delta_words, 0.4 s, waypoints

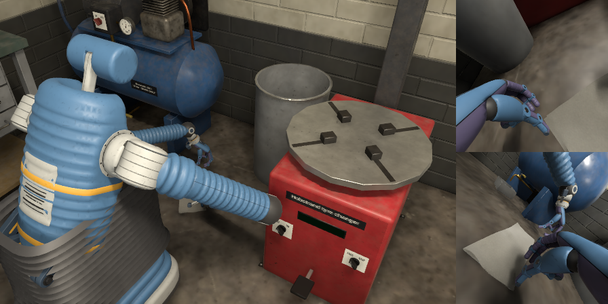R -157 1517 1497, -11 95 29, -17 -31 94, 37, tips 15 16 144, 24 68 142, 6 68 142, -9 31 70. L -176 1496 1770, -17 97 -16, -97 -19 -13, 38, tips 15 -15 144, 24 -68 142, 6 -68 143, -9 -31 71. Camera 1584, -1 62 78, 100 1 0

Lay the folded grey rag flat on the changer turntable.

R away 1 tipaway 0 open 1t500498499i500500500m500500500r500500500 L right 2 down 16 near 1 tipleft 2 open 1t500501500i500500500m500499499r500500500
